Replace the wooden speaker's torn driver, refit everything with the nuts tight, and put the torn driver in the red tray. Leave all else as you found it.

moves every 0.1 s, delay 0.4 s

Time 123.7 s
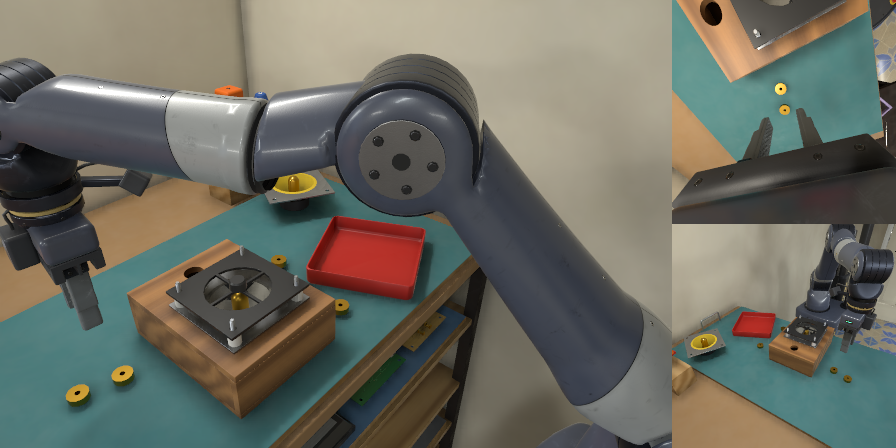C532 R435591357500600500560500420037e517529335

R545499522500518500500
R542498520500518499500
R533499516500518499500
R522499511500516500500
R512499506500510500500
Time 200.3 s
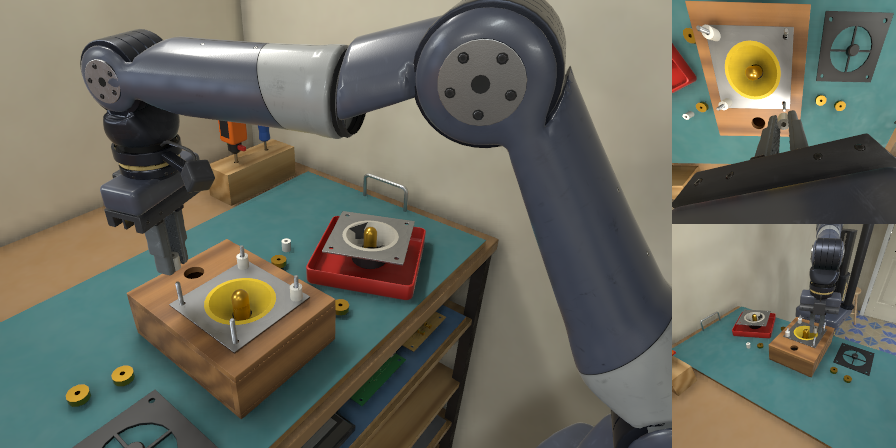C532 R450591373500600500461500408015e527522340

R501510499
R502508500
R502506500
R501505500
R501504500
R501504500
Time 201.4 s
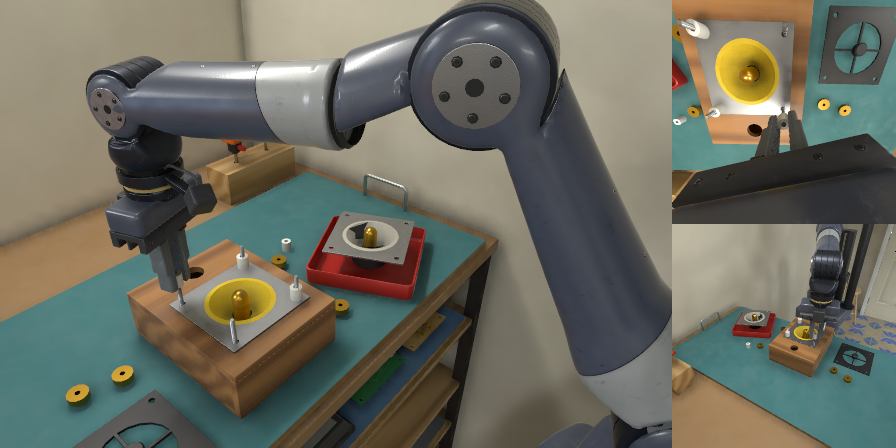C532 R450598373500600500461500408015e526523340

R501516500
R501511500
R501506500
R501502500500500500515
hold
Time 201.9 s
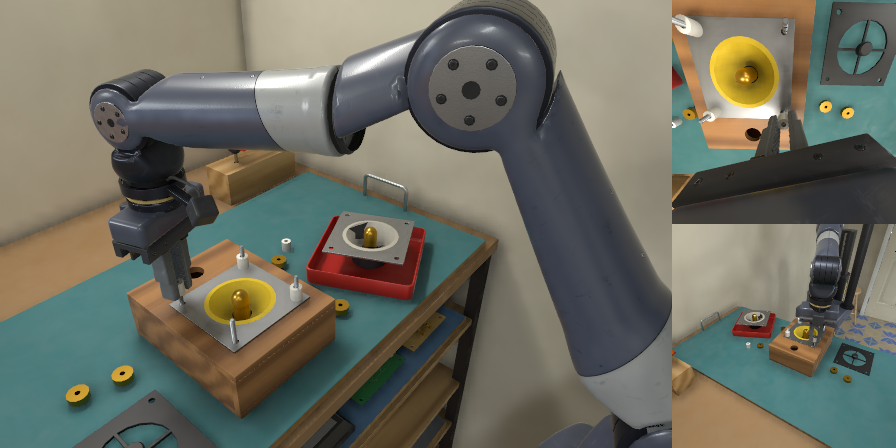C532 R450602373500600500461500408015e526524341

hold
hold
hold
hold
R501484500500503501500
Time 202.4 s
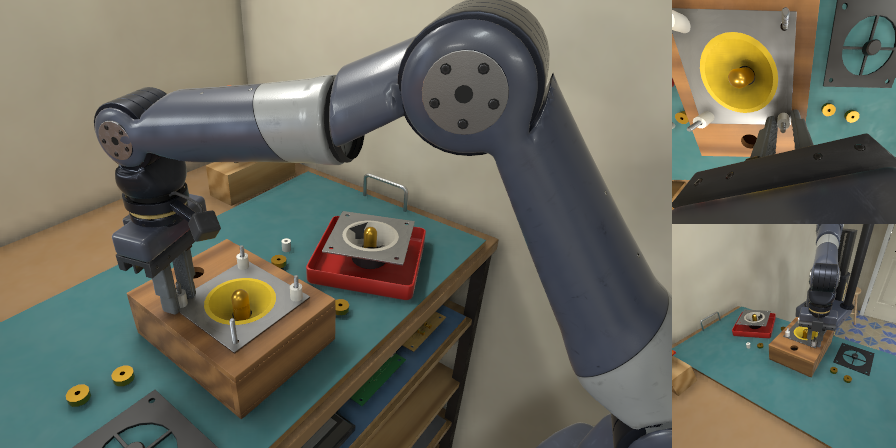C532 R450605373500600500461500408030e525524341

R502469502500506501500
R508466512500507500500
R514472525500506500500
R519484536500506500500
R523494543500507500500
R524499546500507500500
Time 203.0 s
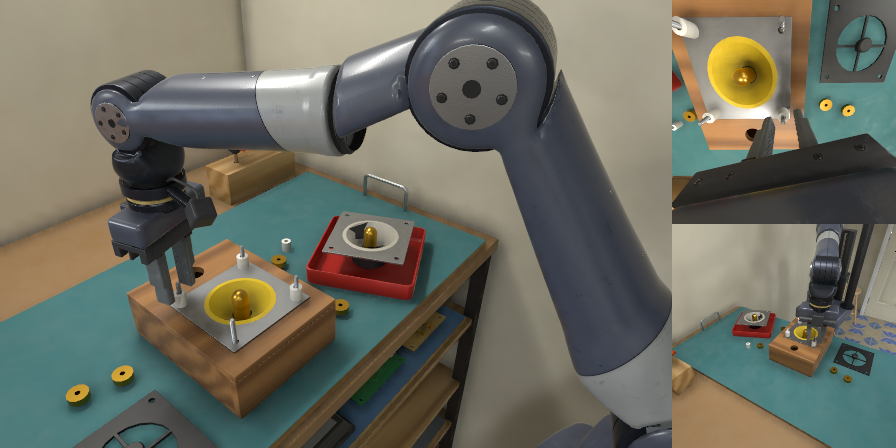C532 R450596373500600500456500410030e528522341

R524500547500506500500
R524500546500506500500
R525499546500507500500
R525501546501507500500
R524504545501506500500
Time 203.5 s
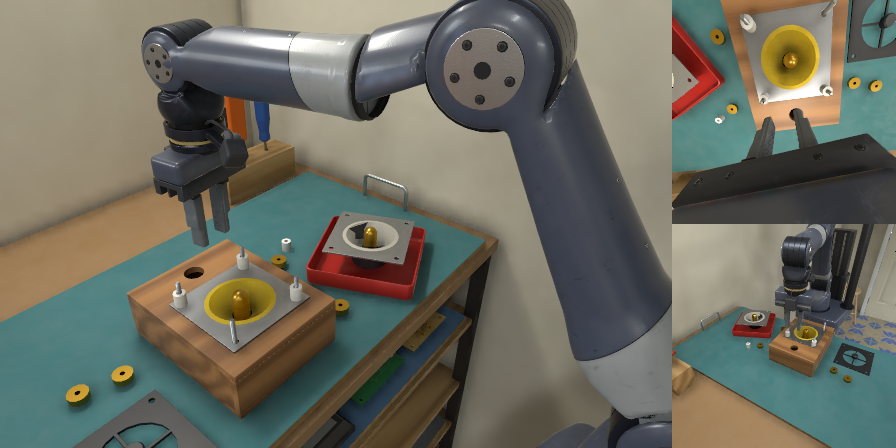C532 R461591394500600500446500416030e532523350

R522514542500506500500
R519526536500507500500
R513535525501507500500
R509539515501506500500
R505533507500506500500
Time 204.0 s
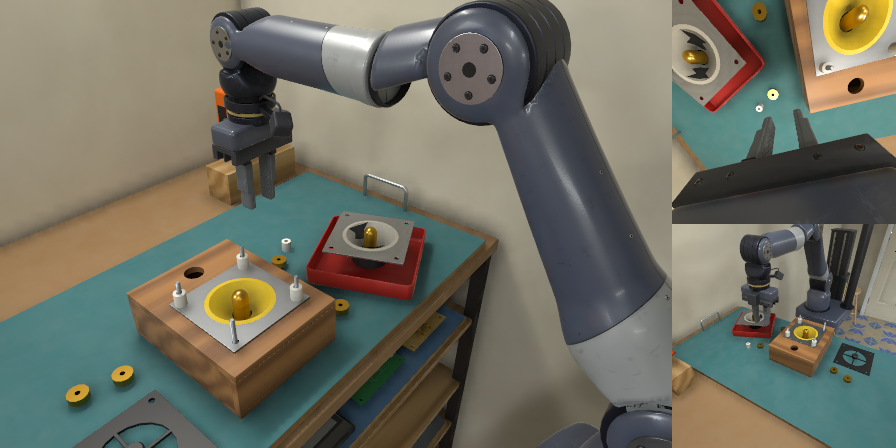C532 R474592419500600500436500423030e535527362

R502522502500506500500
R501511500501504500500
hold
R501499499
hold
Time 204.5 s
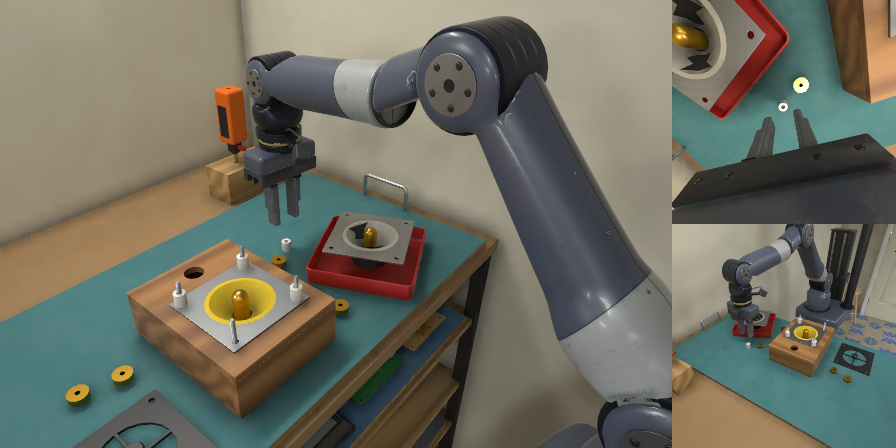C532 R479611429500600499427499432030e534532368

hold
R501507499500502500500
R501515500500503500500
R501520500500504500500
R501519500500504500500
R501515499500504500500
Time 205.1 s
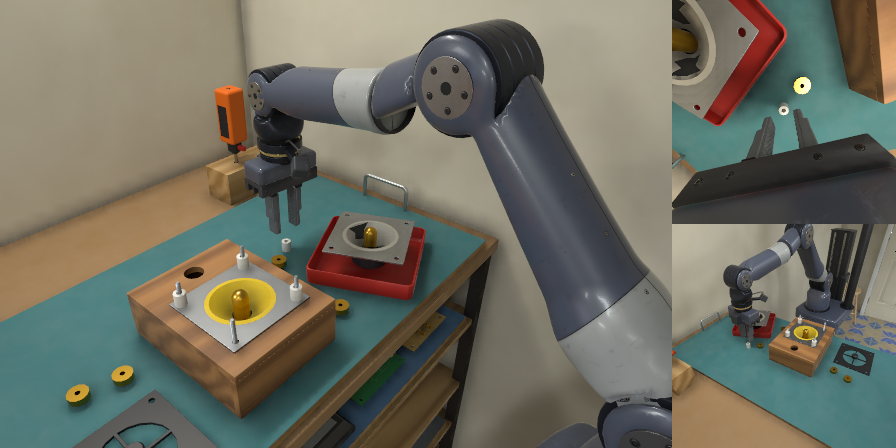C532 R479613430500600500425500434030e533532368

R501509499500504500500
hold
R501501500
hold
R501500500500500500470
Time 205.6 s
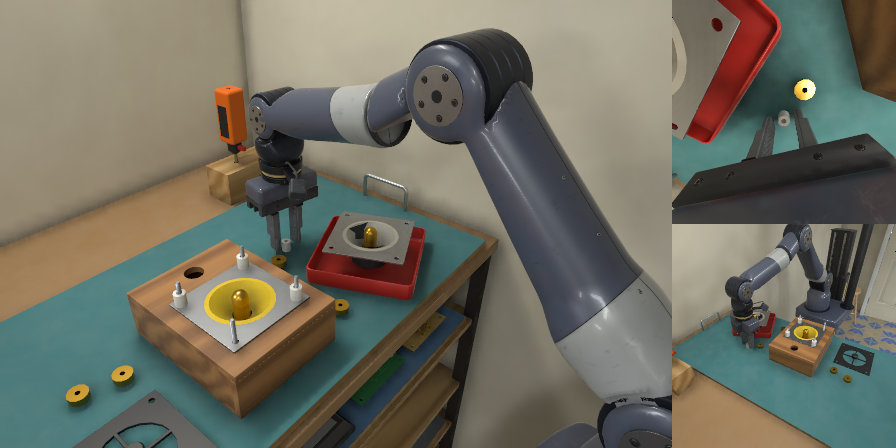C532 R479622429500600500421500439030e532535370

hold
hold
hold
hold
hold
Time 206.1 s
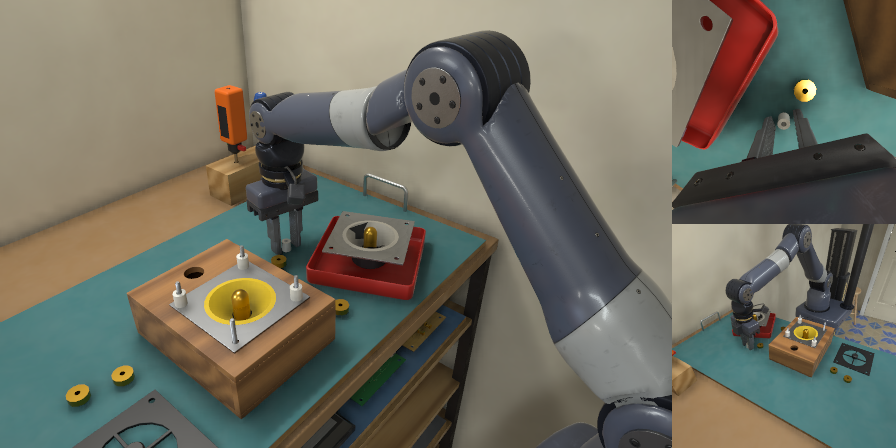C532 R479623430500600500420500440020e532535370

R501494499500496500500
R501484499500488501500
R500473499500482501500
R501463500500480500500
R501462500500481500500
R501466500500481500500
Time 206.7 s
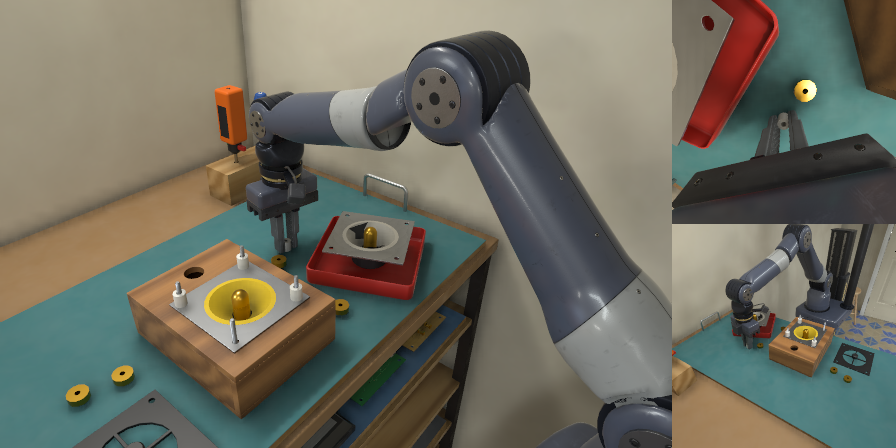C532 R479622429500600500423500437015e532534370

R501479499500485500500
R501491499
R501497499500498500500
R501499500
hold
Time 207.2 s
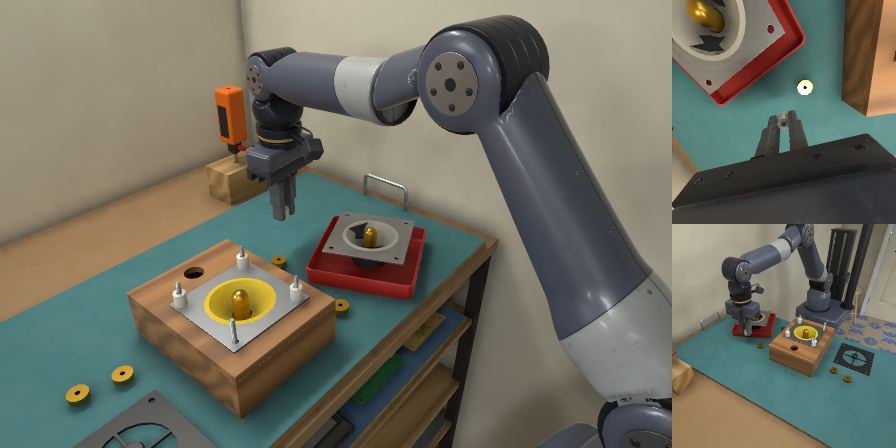C532 R479604430500600500450500414015e535531367

R501492498500500500500
R500479494500499500500
R499470483500498500500
R497471468500497500500
R496479456500497500500
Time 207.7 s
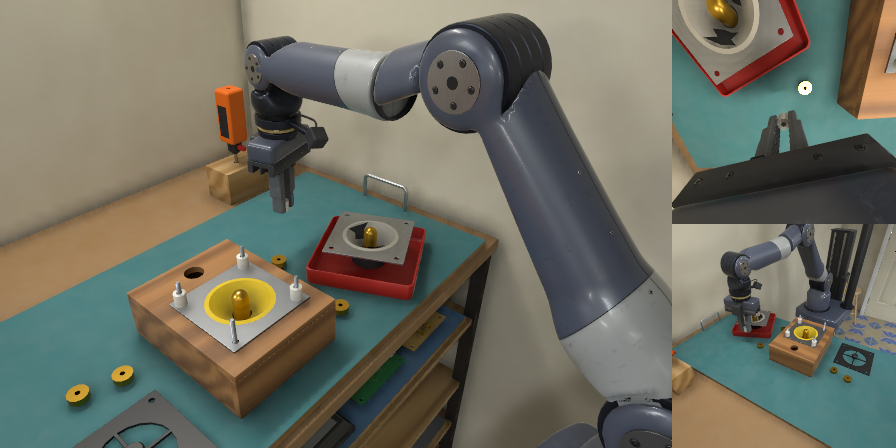C532 R479603429500600500453500412015e535530367

R495489448500497500500
R495496447499497500500
R494498446499497500500
R494499446500497500500
R495499446500498500500
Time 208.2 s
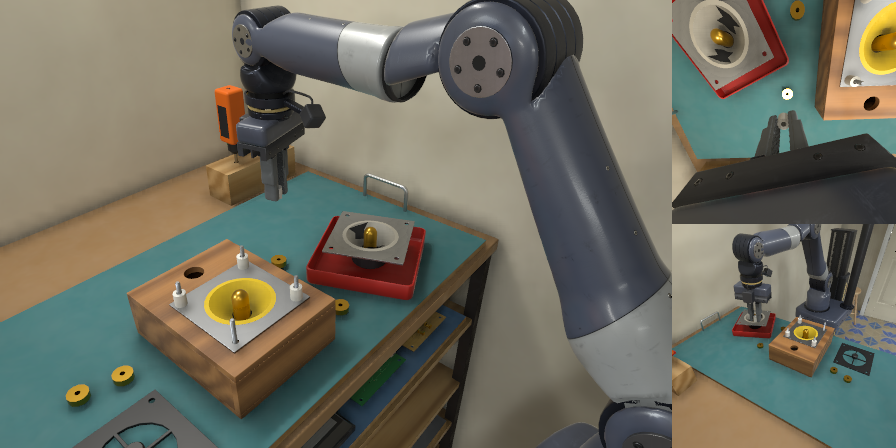C532 R477590411500600501458501409015e539521354

R495499445499498500500
R495499446499497500500
R495499448499497500500
R495499450500497500500
R496500457500497500500
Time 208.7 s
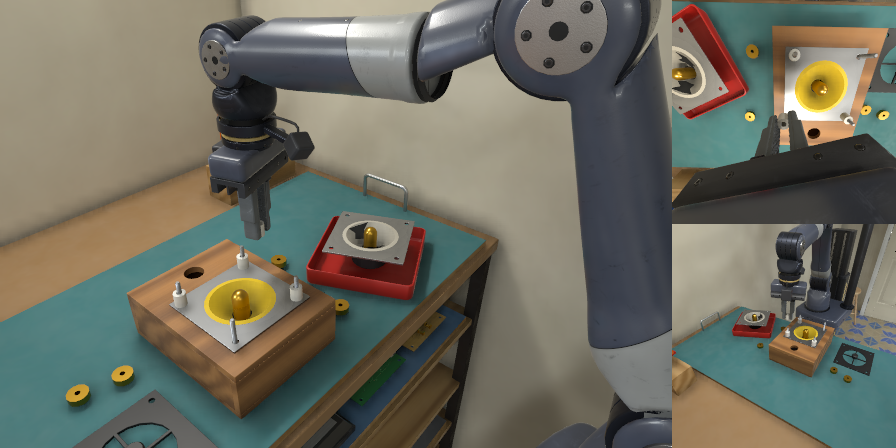C532 R473590385500600501462501408015e544513339

R497501469499497500500
R499501482
R500500493
hold
hold
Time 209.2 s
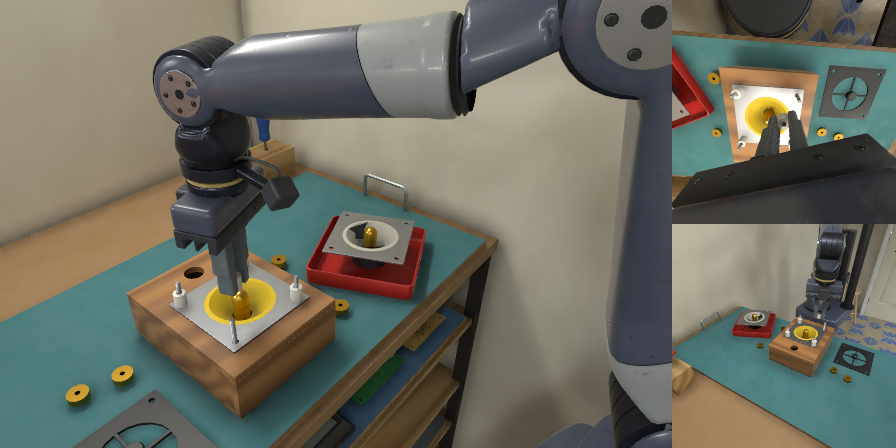C532 R470590359500600501467501406015e547510330

hold
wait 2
R502505499
R503509498
R502510499
R501508500
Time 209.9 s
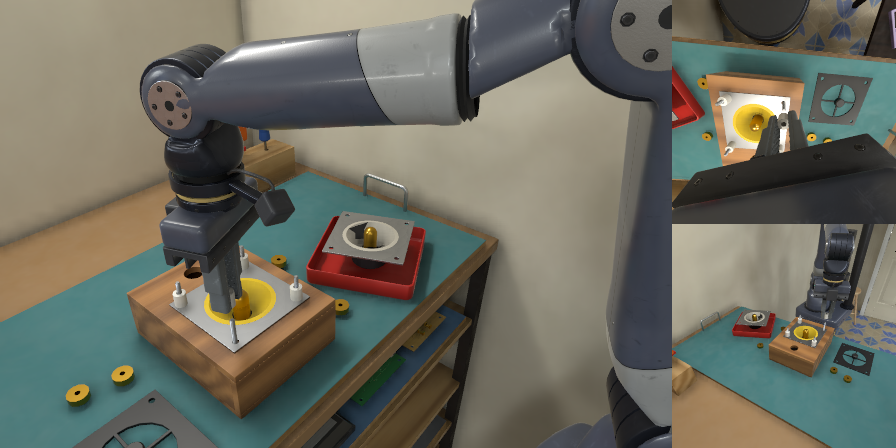C532 R470590356500600500468500405015e547510330

R501506500
R501505500
R501505500
R501504501
R501502501
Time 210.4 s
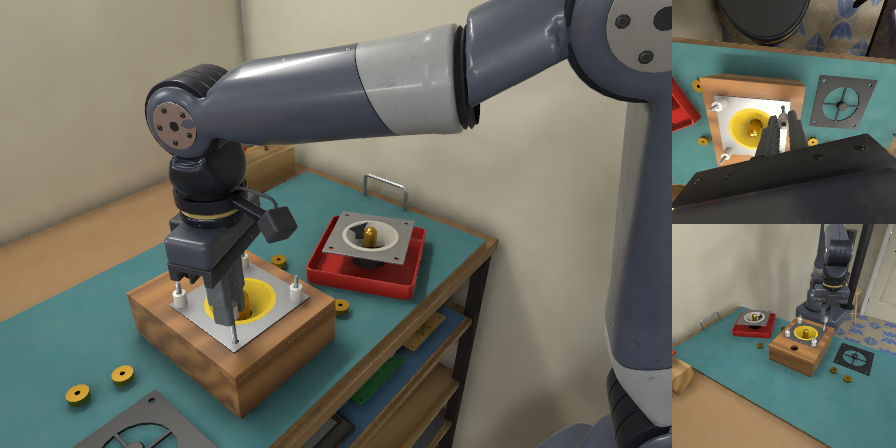C532 R470595355501600500468500405015e546511330

hold
hold
R501509500
R501517500
R501516500
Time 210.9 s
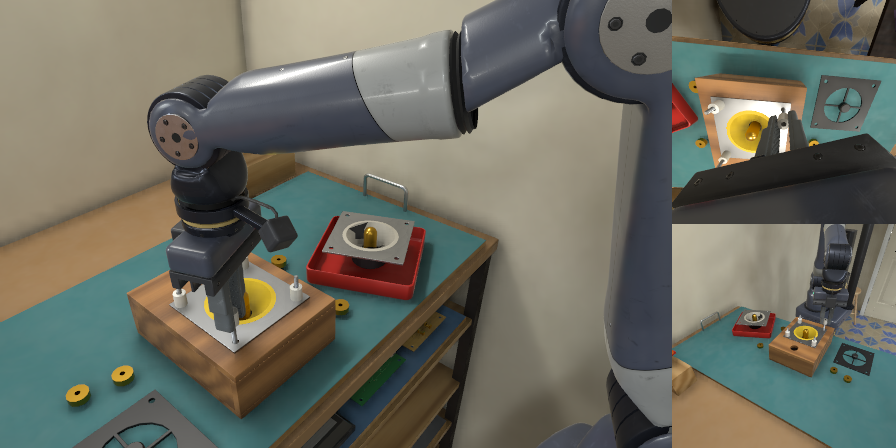C532 R470597355500600500468500405015e545511330

R501510500
R501506500
R501502500500500501515
R501500500
hold
hold
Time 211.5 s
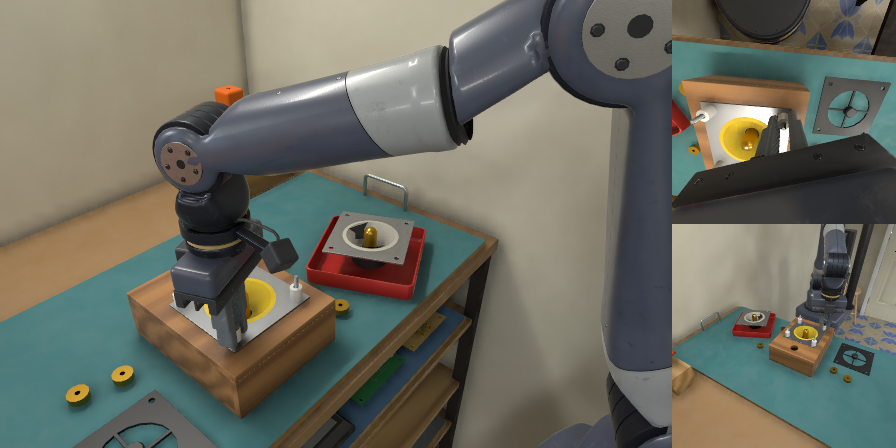C532 R470604355501600500468500405015e543512331

hold
hold
R501483500500496500507
R499467498500492500500
R490467488500491500500
R478475477500491500500
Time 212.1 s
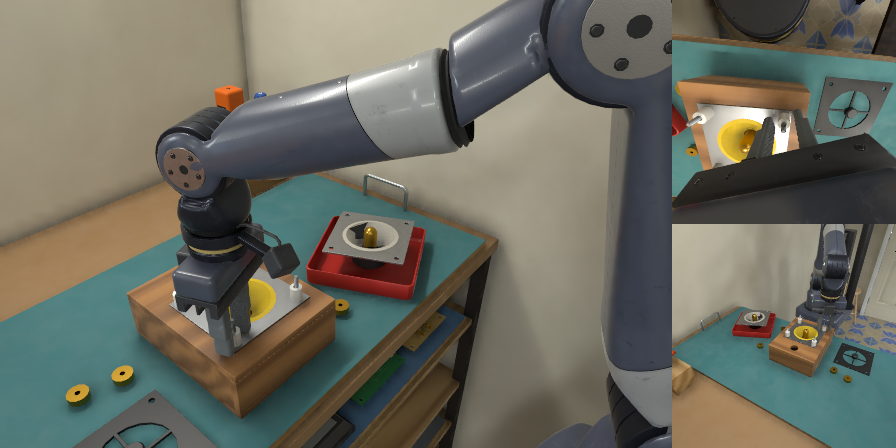C532 R470604355500600500468500405030e543512331

R468487468500491500500
R465498464500491500500
R465511463500491500500
R469521467500492500500
R477533475500492500500
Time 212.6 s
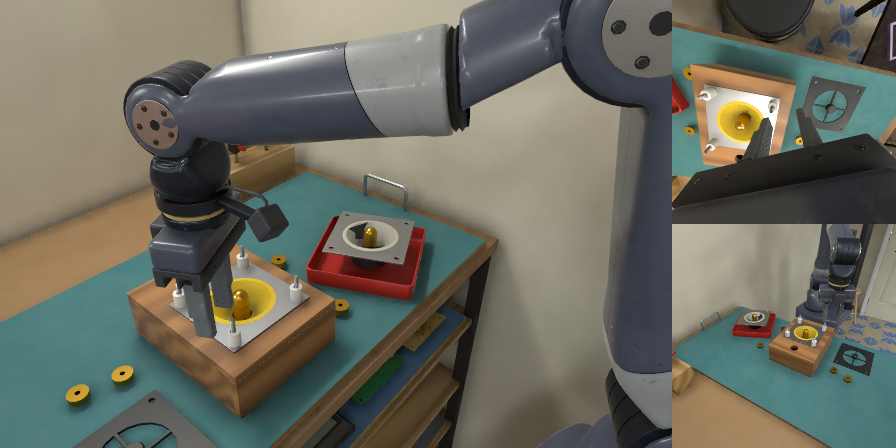C532 R463591349500600500482500402037e541512328

R485541484500491501500
R494535493499491501500
R499524498499492501500
R501512500500495501500
hold
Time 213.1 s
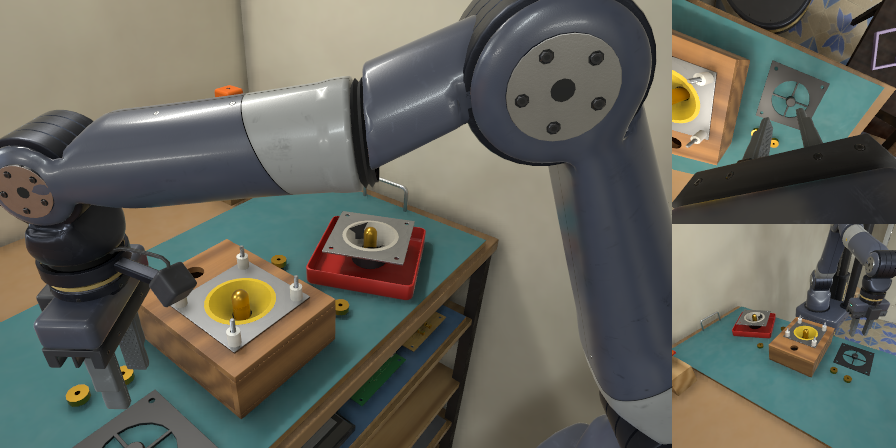C532 R447602332501600501498501400037e526520324

R501500500
hold
hold
hold
hold
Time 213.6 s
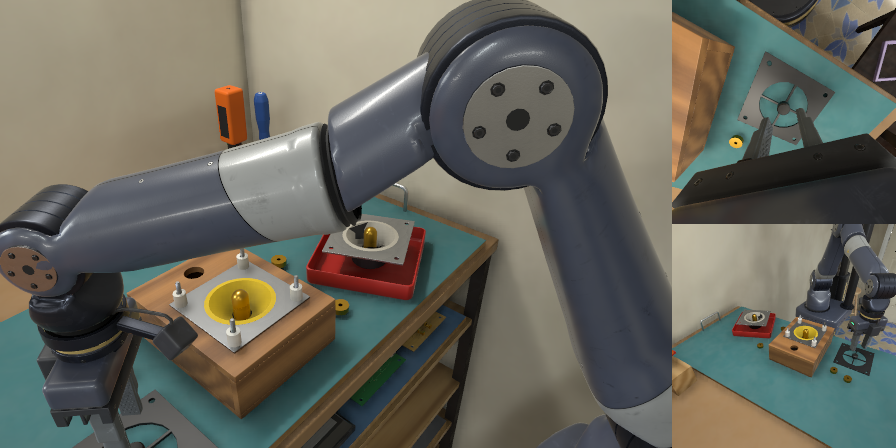C532 R446611331500600500507500400037e524522324

R501507500
R501515500
R501520500
R501520501
R501516501
R501509500
R501504500
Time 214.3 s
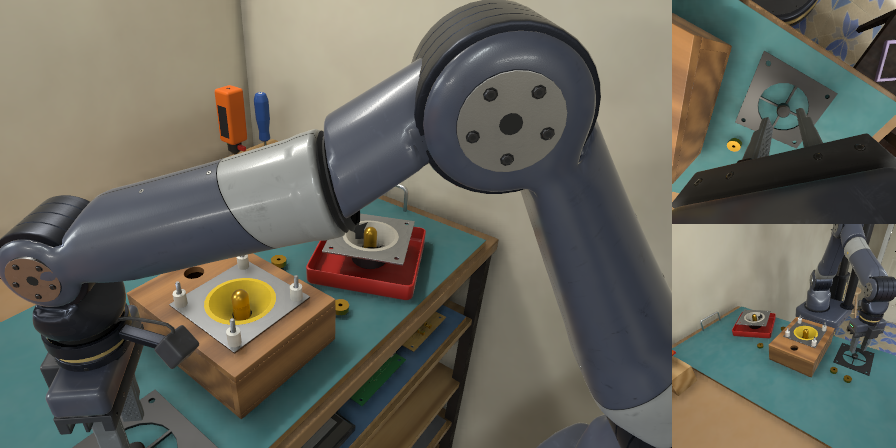C532 R445616331500600500507500400037e522523324

R501502500
hold
hold
R501499500500500500463
hold
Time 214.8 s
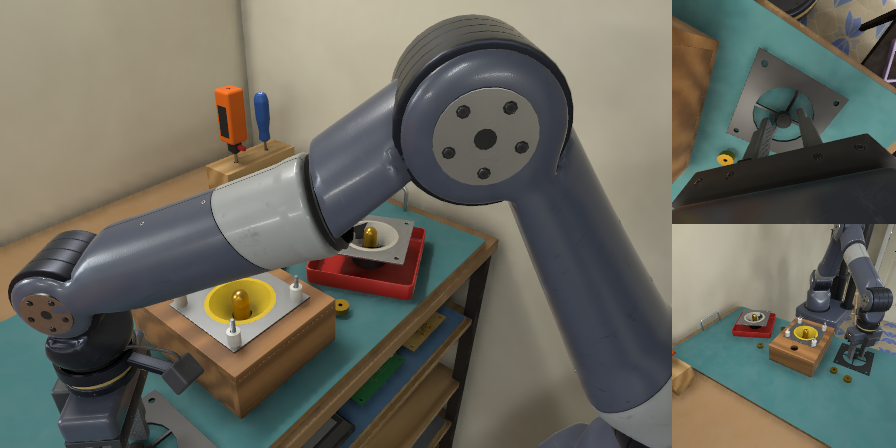C532 R445623331500600500507500400037e520525324

hold
hold
hold
hold
R501494500
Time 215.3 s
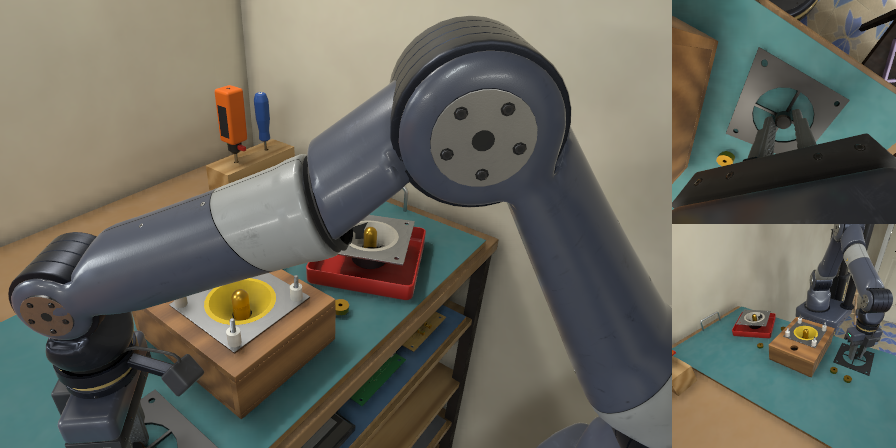C532 R445623331500600500507500400021e520525324

R501485500
R501474500
R501465500
R501465500
R501470500
R501480500
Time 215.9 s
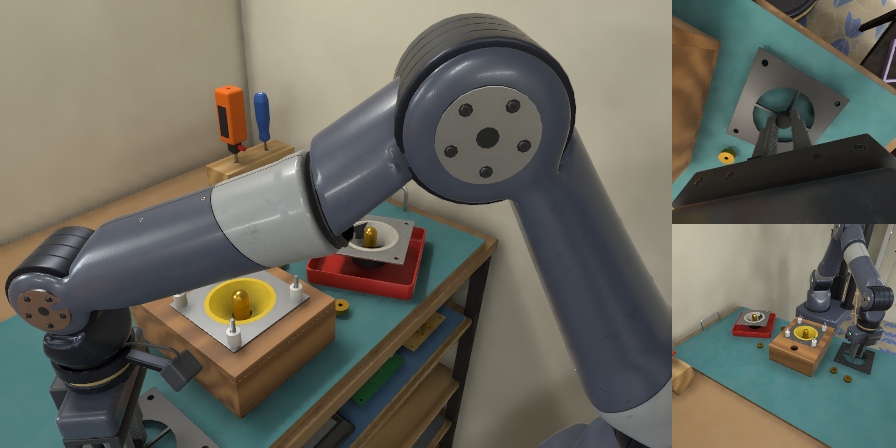C532 R445617331500600500507500400020e522523324

hold
R501497501
hold
hold
hold
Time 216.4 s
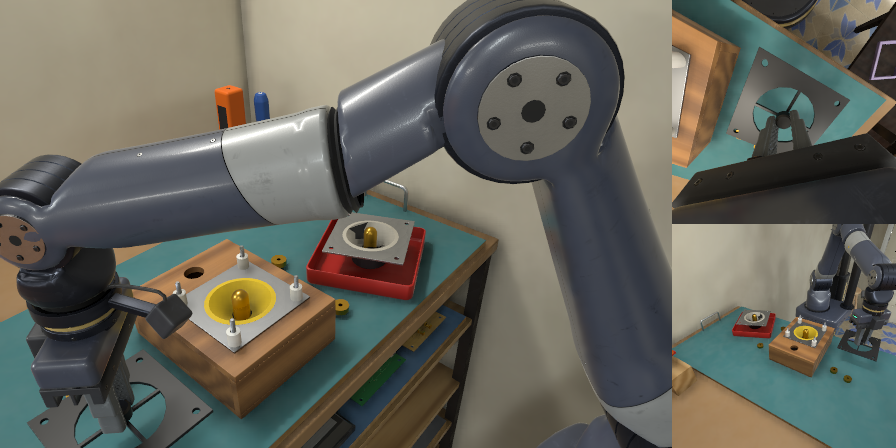C532 R445604331500600500507500400020e526520323

R502487502
R505475506
R511469518
R518471531
R523480541499500500500
R525490546
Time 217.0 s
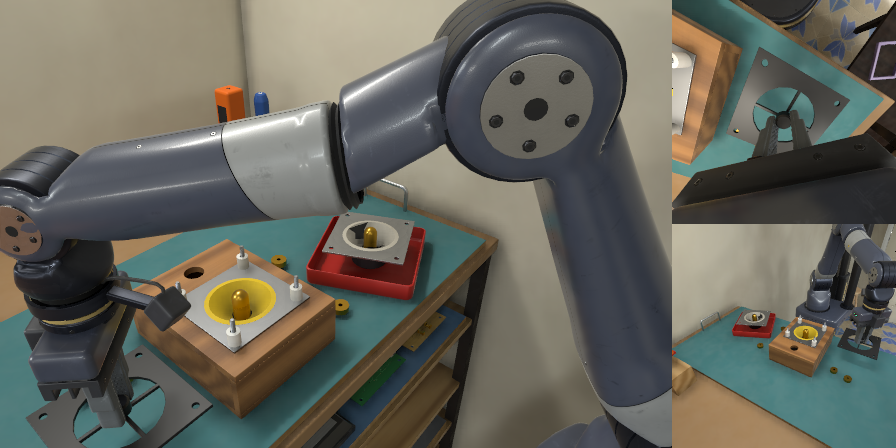C532 R446600331500600500507500400020e528519324

R526497547500500499500
R526499547
R526499547
R525499544
R519500533
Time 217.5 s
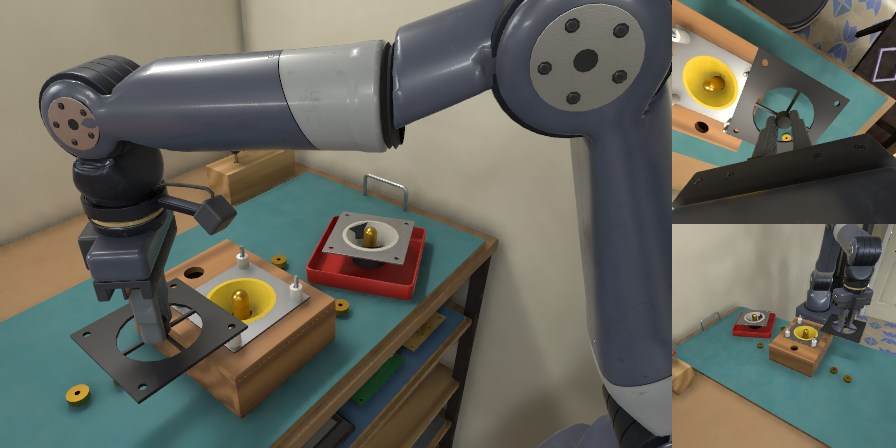C532 R456590351500600499507499400020e537515331

R513502522
R506502510
hold
R501499500
hold
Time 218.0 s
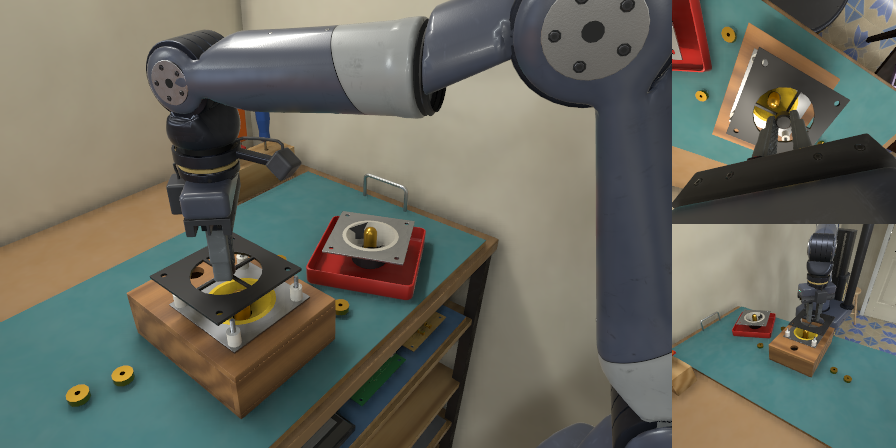C532 R468590372500600499507499400020e542513337

hold
R501503500
R500507500
R500508500
R501506500500500501500
R501505500
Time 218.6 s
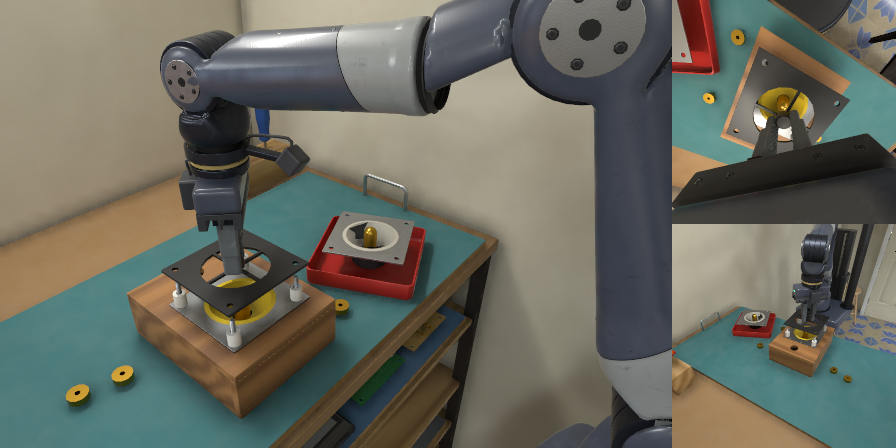C532 R469591374501600500507500400020e542513337

R501504500
R501504500
R501504500
hold
hold
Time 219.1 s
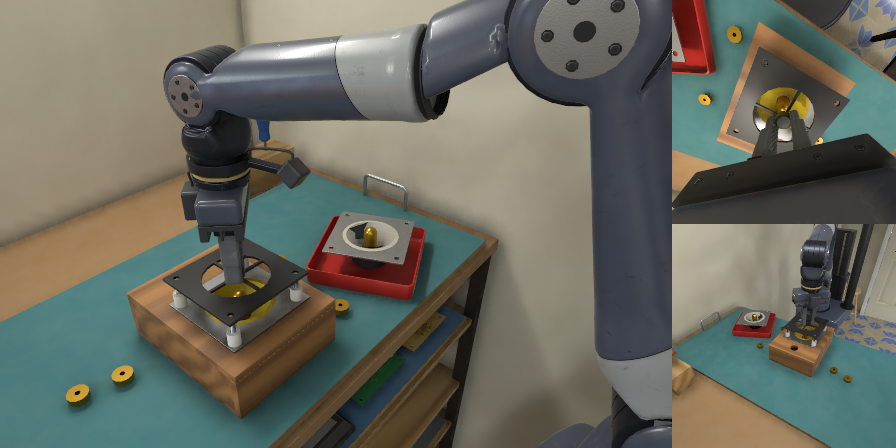C532 R468595374500600500507500400020e541514337

hold
R501504500
R501508500
R501507500
R501503500500500500516
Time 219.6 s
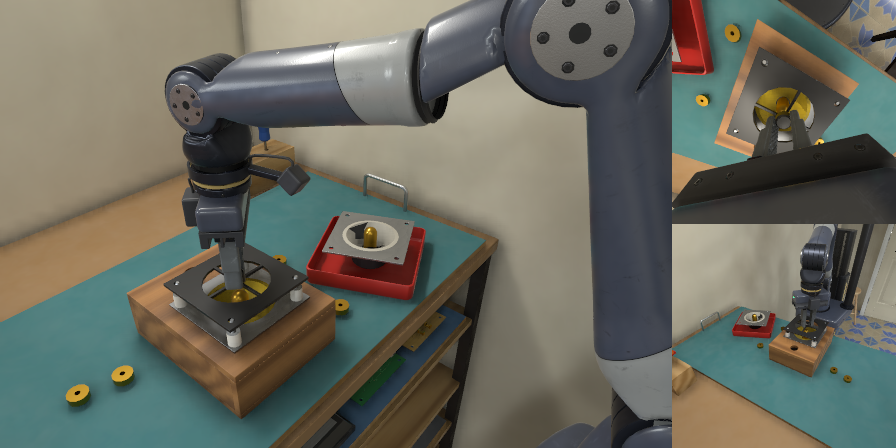C532 R468597374500600500507500400020e541514337

hold
hold
hold
hold
hold
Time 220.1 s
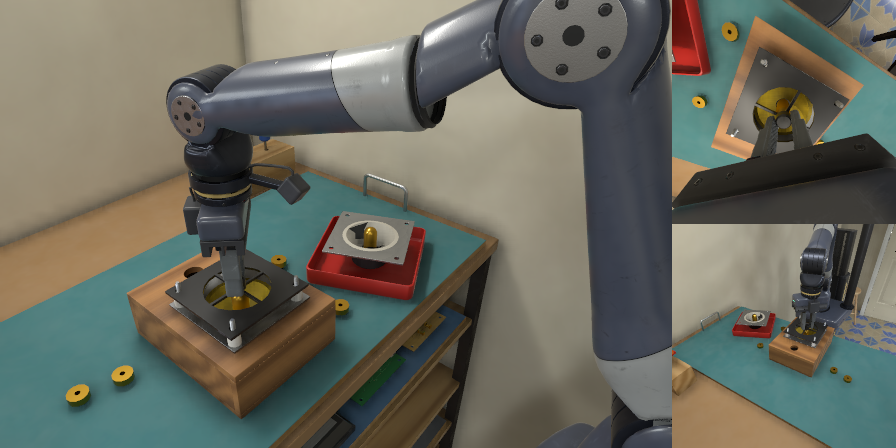C532 R468599374500600500507500400035e540514338

R504484501500494500503
R509471504500487500500
R525475511500485500500
R542488519500485500500
R550497523500485501500
R550503523500485501500
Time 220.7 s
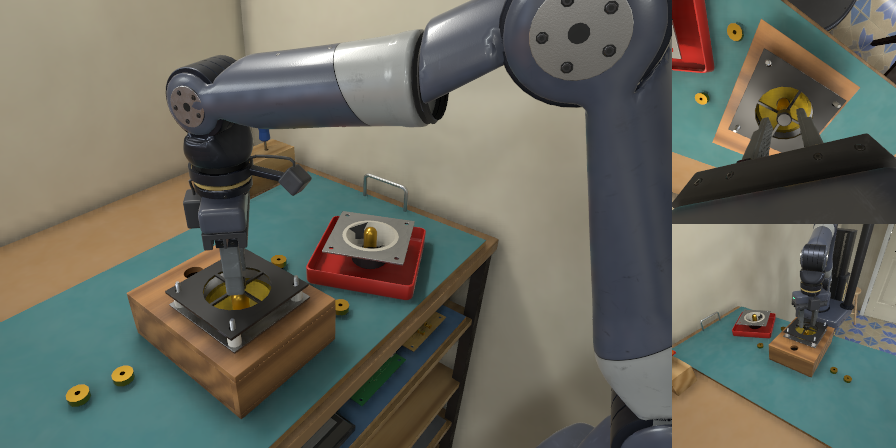C532 R470593374500600500517500401039e543513337

R545515520500486500500
R540528517500486499500
R528540512500485499500
R517543508501485500500
R509537504501485500500
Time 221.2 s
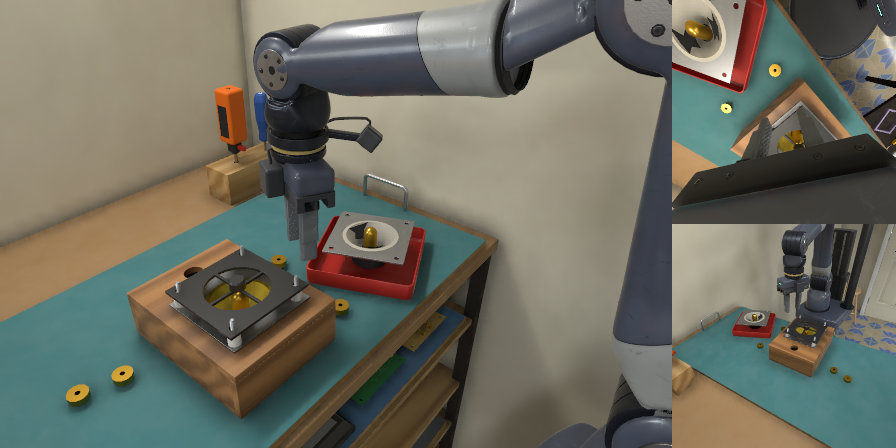C532 R494593385499600500543500410039e557508336

R504525501500487500500
R501513500500492500500
hold
hold
hold
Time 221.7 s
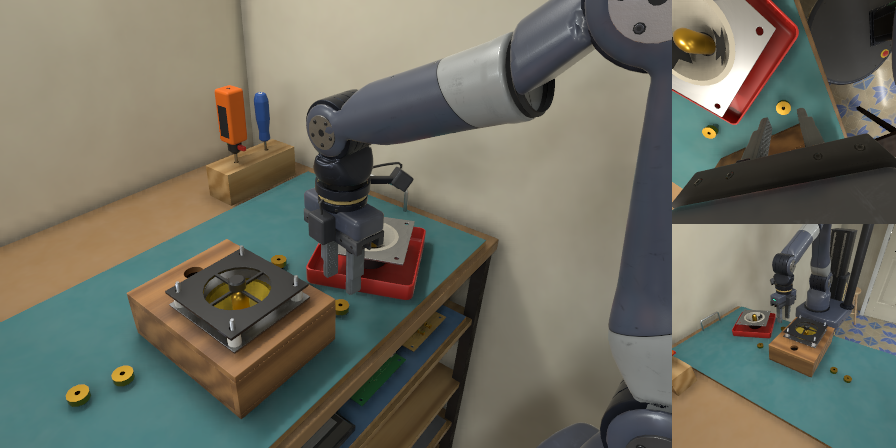C532 R502613389500600500566500425039e555510340

hold
R500507500
R500514499
R500518499
R500517500
R501513500
R501507500
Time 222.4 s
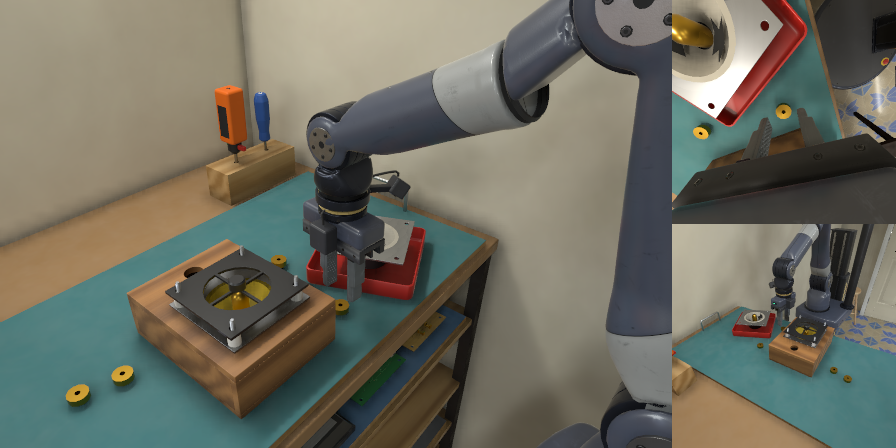C532 R502616389500600500567500426039e553510342

R500504500
hold
hold
R501500500500500500461
hold
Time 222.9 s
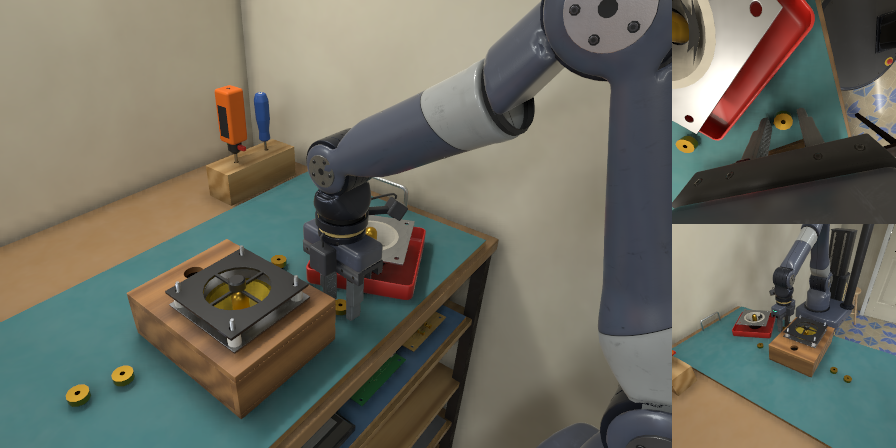C532 R502623389500600500567500426039e551512344

hold
hold
R501497500500498500500
R501489500500491500500
R501479500500484500500
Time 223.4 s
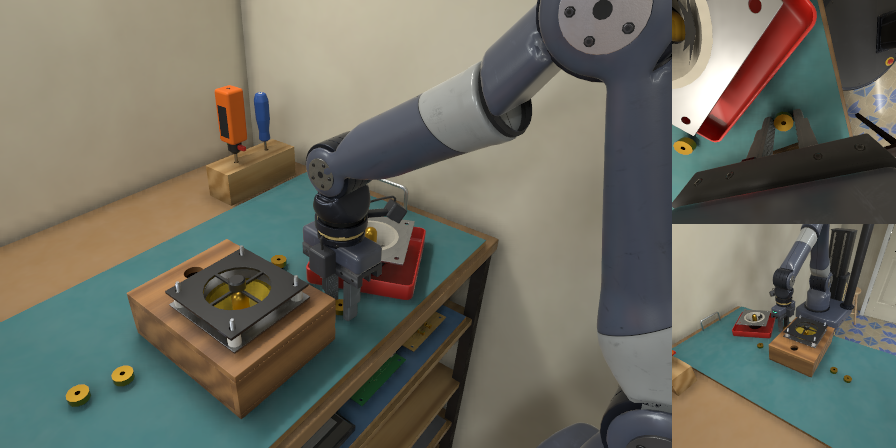C532 R502623389500600500567500426025e550512344

R501468500500481501500
R501461499500481501500
R500464499500481500500
R500472500500482499500
R501485501500488500500
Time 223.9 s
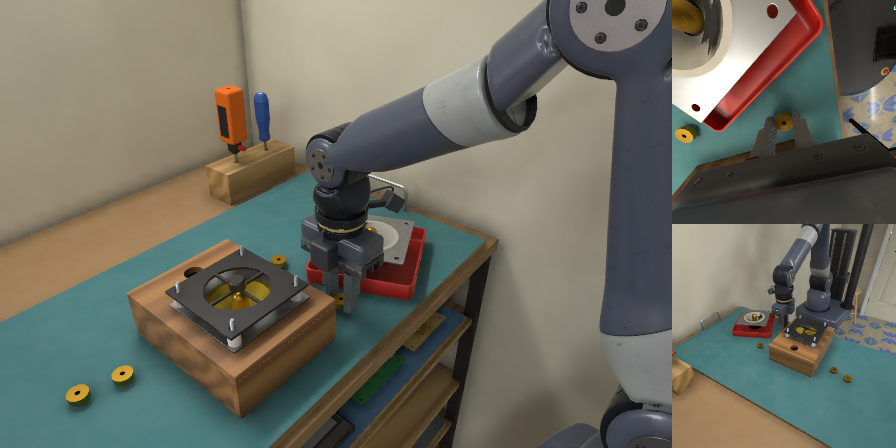C532 R502615389500600500581500441024e554510341

R501495500
hold
hold
hold
hold
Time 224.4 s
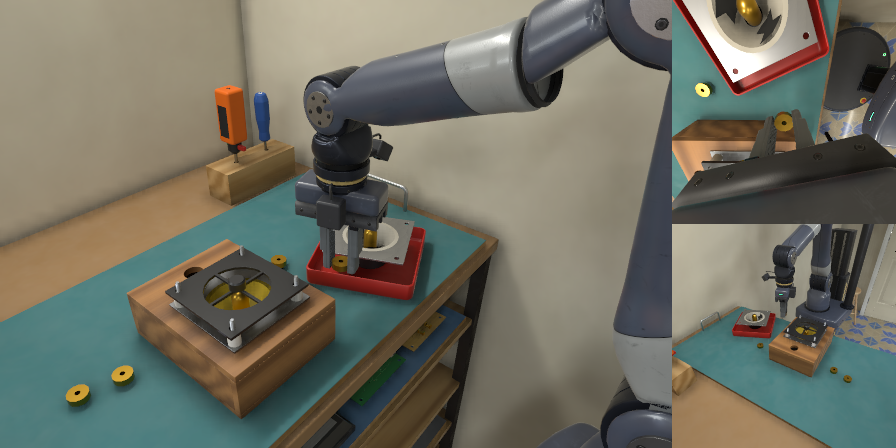C532 R502603389500600500593500463024e558508337

R500500500
R500501501
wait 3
R500490499500494500500
R499481497500487500500
R494474493500484500500
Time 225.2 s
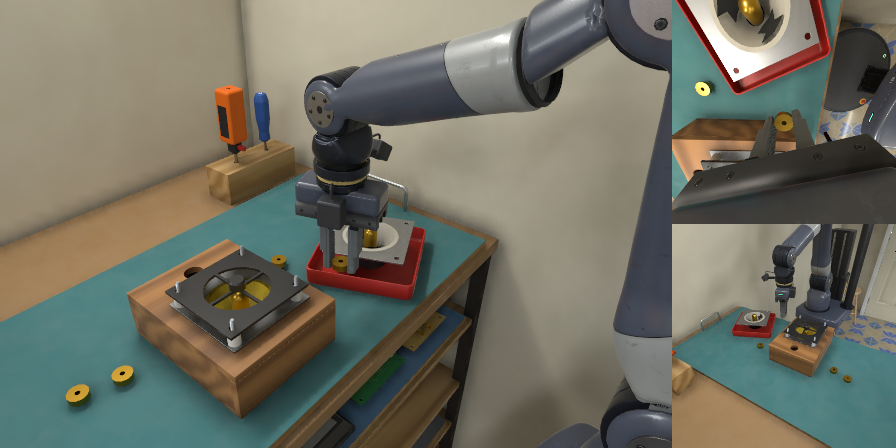C532 R502603389500600500593500462024e558508337

R488472488500484500500
R482476481500485500500
R478484477500485500500
R478492477499485500500
R481496480499485500500
